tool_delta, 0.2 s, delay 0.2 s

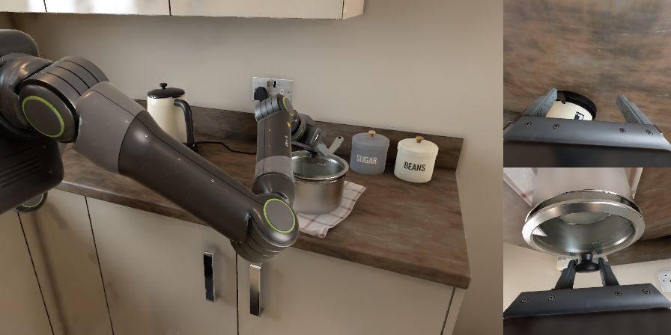R 164 355 901, 56 61 56, -71 0 71, 40. L -408 427 1086, 35 88 32, -87 18 46, 110. Camera 500, 0 41 91, 100 0 0

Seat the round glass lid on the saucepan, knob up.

R507500505500500500490 L500500500
